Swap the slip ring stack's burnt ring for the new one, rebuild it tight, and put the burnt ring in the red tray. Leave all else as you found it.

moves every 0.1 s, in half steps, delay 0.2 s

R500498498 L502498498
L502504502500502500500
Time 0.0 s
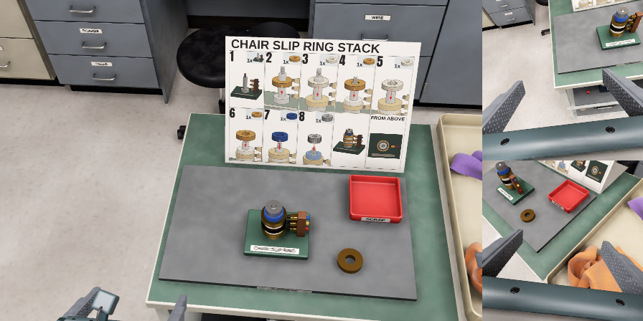C551 R602707366448567553582523552128e685713283 L449699342506568573599503490128e414718248

L501514510500508500495
R502498496 L501536526498516500500
L503562547498528500495
L509586565498536498500
L517600578498542498492
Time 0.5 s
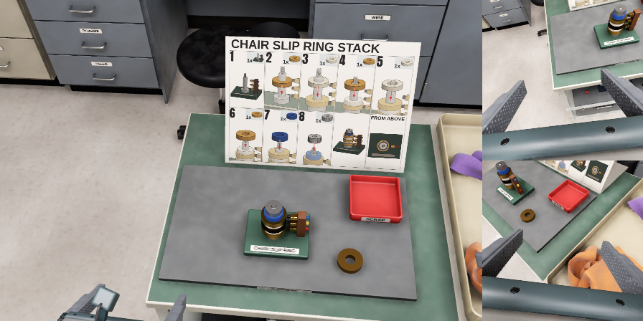C551 R602707366448567553582523552128e685713283 L449702344509569572599503484118e415719247

L537602587498542498500
L556598591500540498492
L581580588502532498500
L606558578504520496492
L625528566506508497500
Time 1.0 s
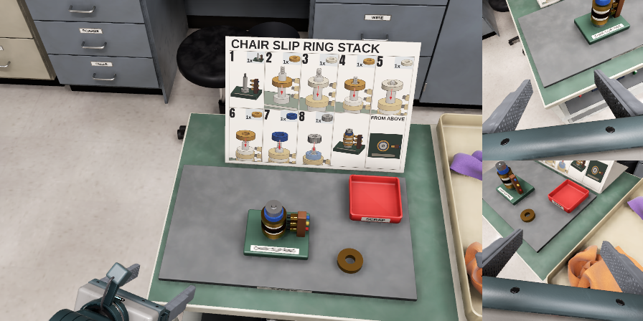C551 R602707366448567553582523552128e685713283 L455722361530570565591501458102e418724249

L639502554508498497492
L644482546506494499500
L646470543504494500492
R500498498 L627468538500498504500e494426624
L599470531497504508500e487406613
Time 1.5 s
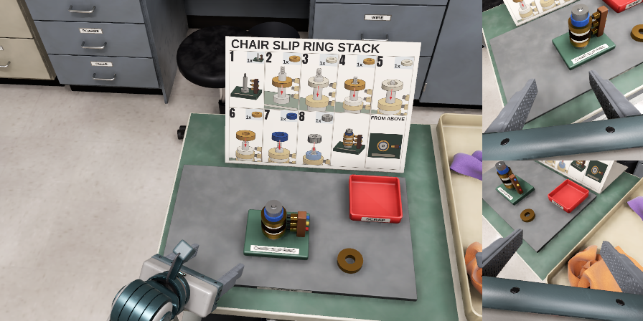C551 R602707366448567553582523552128e685713283 L480726374533567566589501455078e419723264

L572474526493508511500e485396599
L556476522493512511500e494404588
L548478521490512513495e509428585
L540480523488516515500e531468586
L536480524486518517500e552504592
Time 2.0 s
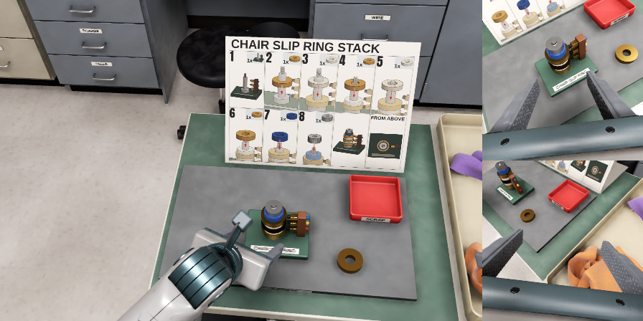C551 R602707366448567553582523552128e685713283 L498722381531572563587505452073e417706286

L531478528484524520496e567520598
L527478529479528522500e573512603
L523476529477532526497
L515476528475534527500
L509476527475536527497
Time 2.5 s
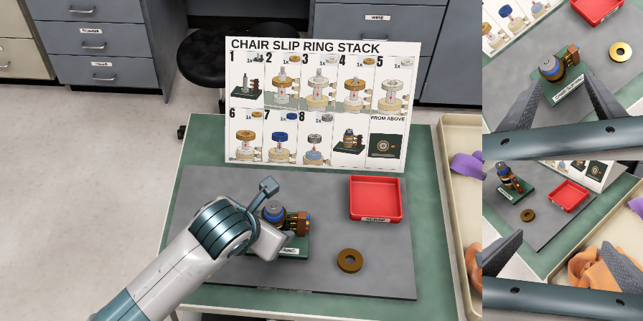C551 R602707366448567553582523552128e685713283 L504719387529582550578510439066e426704303

L505478527475536527500e561450585
L503480525475536527497e554434578
L501480524475536529500e548422572
L499482524475536529496e551420568
L497484524477536530500e553420564
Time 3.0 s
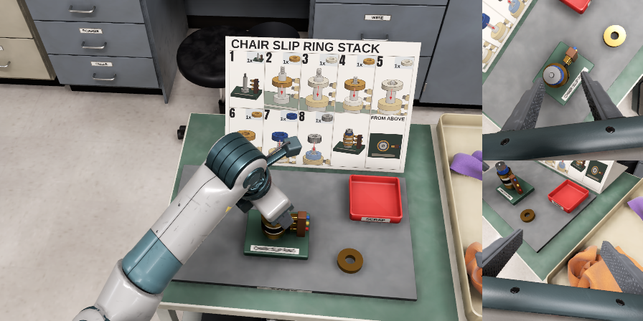C551 R602707366448567553582523552128e685713283 L505715393522594527559510420060e438697321

L497488524477534528496e554422558
L496494520477534526500e553434550
L496498518479530524500e553446544
L497504510484524518500e543462533
L498506504490516513500e528474521
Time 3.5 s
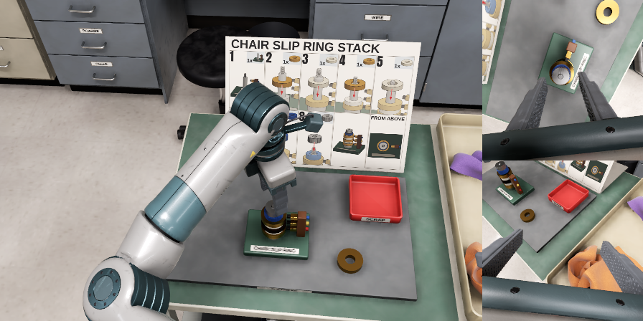C551 R602707366448567553582523552128e685713283 L505713398507600507536504407052e448681333

L498504500495508508500
L498500498498502504503
L500498498
L502498498500500500495
hold
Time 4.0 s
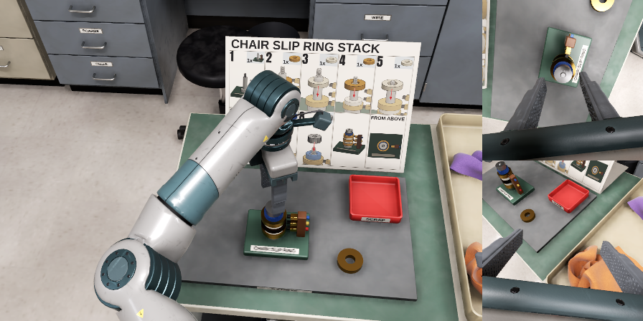C551 R602707366448567553582523552128e685713283 L504715399500600500527500404055e453676337

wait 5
L503496494
hold
L503494494
hold
L500496496
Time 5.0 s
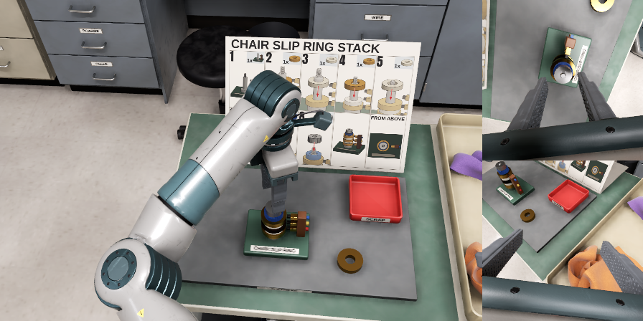C551 R602707366448567553582523552128e685713283 L504715399500600500527500404050e453676337

hold
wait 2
L502506496
L502516496e496496498
L502532496e492496495
L500544498502500500500e491494495
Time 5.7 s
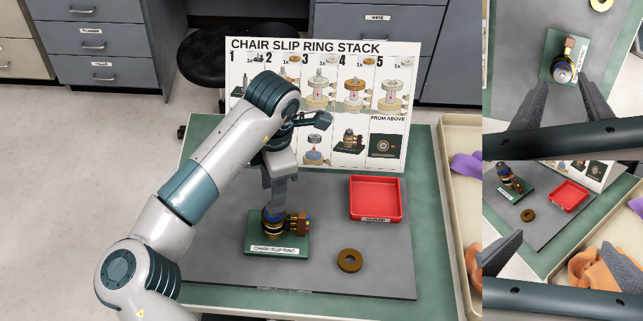C551 R602707366448567553582523552128e685713283 L504715399500600500527500404050e453676337

L500544498e489496493
L500538498502508500500e494496497
L500524498500544500500e496496498
L502512496500586500500
L502504496500618500500
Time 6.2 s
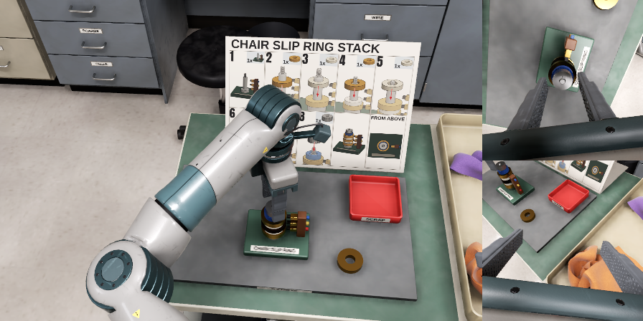C551 R602707366448567553582523552128e685713283 L504723399500600500526500404050e450675336

L502502496500626500500
L500500498500596500500
L500500498
hold
L500498496500508500469
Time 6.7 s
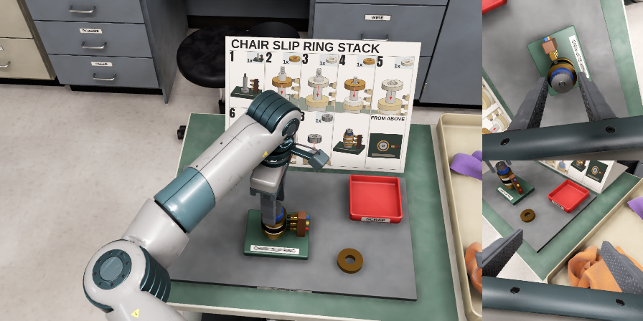C551 R602707366448567553582523552128e685713283 L504725399500600500461500408050e449674335

hold
hold
hold
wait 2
L500496496500474500500
L500496496500444500500
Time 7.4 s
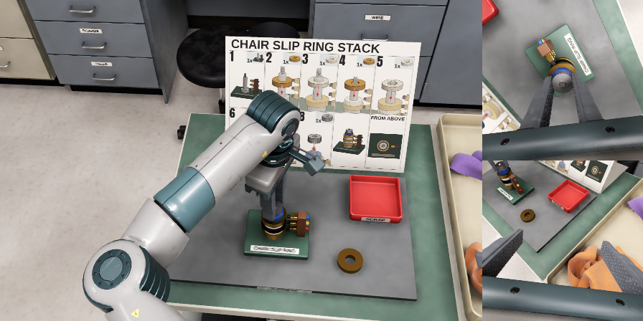C551 R602707366448567553582523552128e685713283 L504725399500600500451500413030e449674335

L500496496500404500500
L500496496500376500500
L500496496500360500500
L500496496500352500500
L500496496500350500500
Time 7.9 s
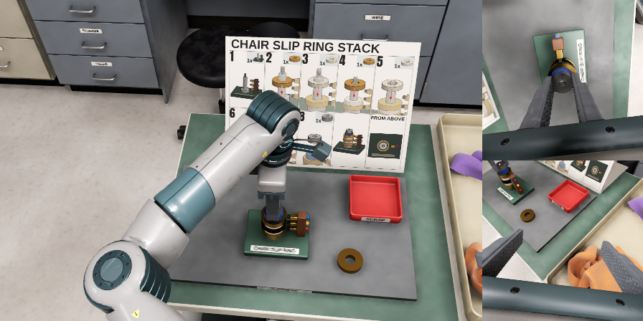C551 R602707366448567553582523552128e685713283 L504725399500600500500500400030e449675335

L500496496500348500500
L500496496500348500500
L500496498500348500500
L500496498500348500500
L500496498500348500500e506502503
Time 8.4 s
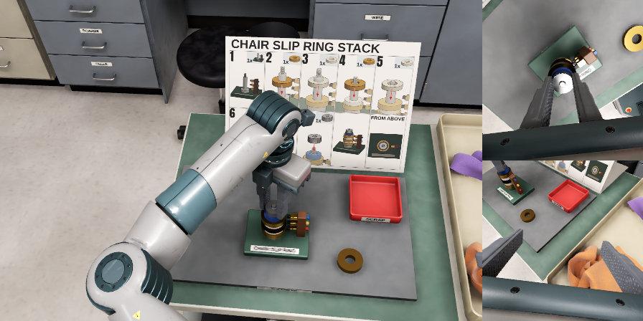C551 R602707366448567553582523552128e685713283 L504725399500600500586500449030e450676336

L500496498500348500500
L500496498500348500500
L500496498502348500500
L500496498502348500500
L500496498502348500500
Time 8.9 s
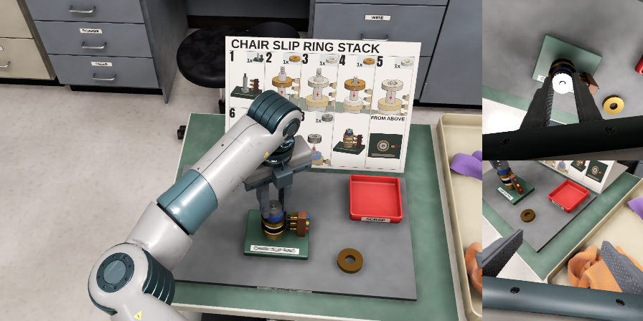C551 R602707366448567553582523552128e685713283 L504725399500600500587500548030e450677336

L498496498502348500500
L498496498502348500500
L498496498502354500500
L498496496502378500500
L498496496502408500500
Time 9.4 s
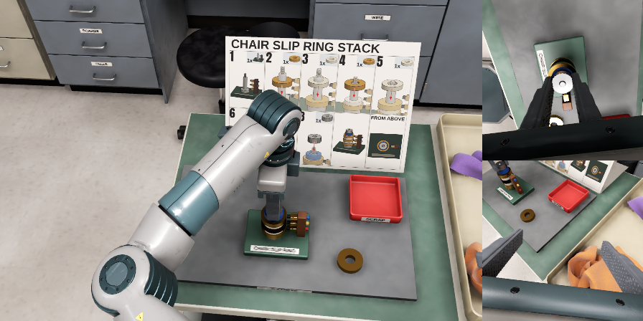C551 R602707366448567553582523552128e685713283 L505725399500600500502500600030e451679336

L498496496502444500500
hold
hold
hold
hold
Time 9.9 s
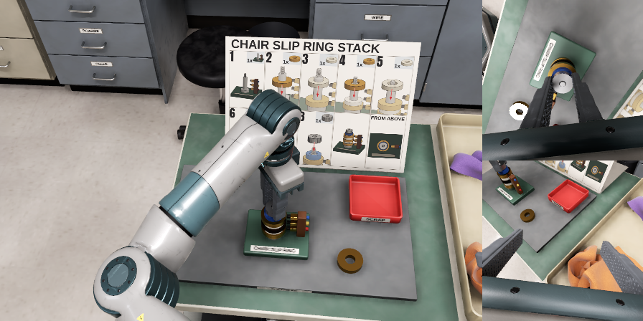C551 R602707366448567553582523552128e685713283 L505725399500600500453500588030e451680336

hold
L498498496502510500515
L498498496502524500513
L500496496502564500500e498480502
L502496498500602500500e500470504
L504496498500630502500
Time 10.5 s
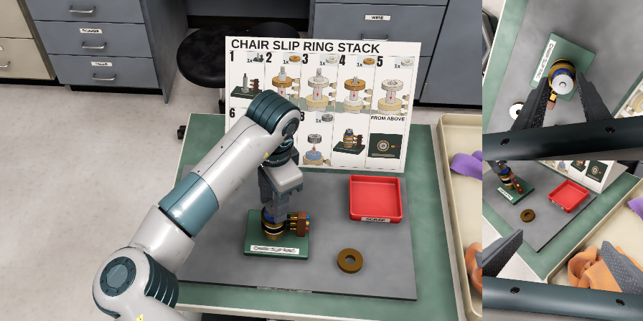C551 R602707366448567553582523552128e685713283 L504725399500600500456500590043e451680336

L502498498500644500500
L500498498500648500500
L500496498500650500500
L500496498500652500500
L502498496500652500500
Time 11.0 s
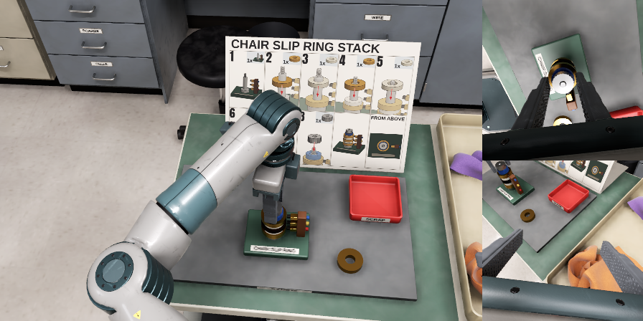C551 R602707366448567553582523552128e685713283 L504725399500600500536500593043e450676336

L502498496500652500500
L502498496500652500500
L500496498500652500500
L500496498500652500500
L500496498500652500500e502488502
